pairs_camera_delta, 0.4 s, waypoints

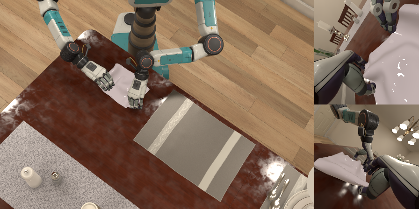R -233 -100 1685, 35 64 69, 76 24 -60, 45, tips 15 17 122, 21 77 123, 4 78 123, -12 78 119, -28 80 107. L -95 -21 1696, 12 50 86, 47 -79 40, 58, tips 15 -13 122, 20 -90 123, 4 -82 123, -12 -81 119, -28 -82 106. Camera 1557, 12 -40 -91

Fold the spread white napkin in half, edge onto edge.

R: position x=-16 y=-18 z=-12 rotation rx=+2.4 ry=-3.2 rz=+1.8 grip=-1 thumb thumb_x=+0 thumb_y=+0 thumb_z=+0 index index_x=+0 index_y=+0 index_z=+0 middle middle_x=+0 middle_y=+0 middle_z=+0 ring ring_x=+0 ring_y=+0 ring_z=+0 little little_x=+0 little_y=+0 little_z=+0 | L: position x=+0 y=+0 z=+2 rotation rx=+0.4 ry=+0.2 rz=+0.1 grip=-1 thumb thumb_x=+0 thumb_y=+1 thumb_z=+0 index index_x=+1 index_y=+1 index_z=+0 middle middle_x=+0 middle_y=+0 middle_z=+0 ring ring_x=+0 ring_y=+0 ring_z=+0 little little_x=+0 little_y=+0 little_z=+0
